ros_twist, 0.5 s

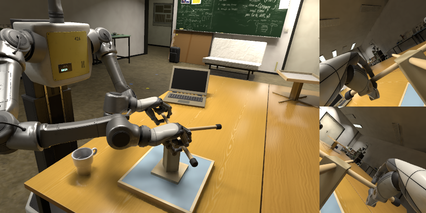R 789 -110 210, 45 46 -77, 56 52 64, 4, tips 17 37 122, 19 66 124, 7 49 68, -11 47 60. L 635 45 210, 46 45 -76, -51 -57 -64, 4, tips 17 -37 123, 20 -66 124, 7 -48 68, -12 -46 60. Base. Camera 997 -679 612, -44 81 -39, 87 50 5

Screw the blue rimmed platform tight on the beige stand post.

right_twist: {linear: {x: -0.004, y: -0.004, z: 0.007}, angular: {x: -0.01, y: -0.01, z: -0.02}}
right_gripper: {position: 0.010}
right_thumb: {thumb_x: -0.003, thumb_y: -0.009, thumb_z: 0.000}
right_index: {index_x: -0.003, index_y: 0.008, index_z: 0.000}
right_middle: {middle_x: 0.000, middle_y: -0.002, middle_z: 0.012}
right_ring: {ring_x: 0.000, ring_y: -0.007, ring_z: 0.014}
left_twist: {linear: {x: -0.014, y: -0.008, z: 0.006}, angular: {x: -0.01, y: -0.01, z: -0.05}}
left_gripper: {position: 0.012}
left_thumb: {thumb_x: -0.003, thumb_y: 0.012, thumb_z: 0.000}
left_index: {index_x: -0.004, index_y: -0.011, index_z: 0.000}
left_middle: {middle_x: 0.000, middle_y: 0.004, middle_z: 0.018}
left_ring: {ring_x: 0.002, ring_y: 0.006, ring_z: 0.014}
cmd_vel: {linear: {x: 0.000, y: 0.000}, angular: {z: 0.000}}
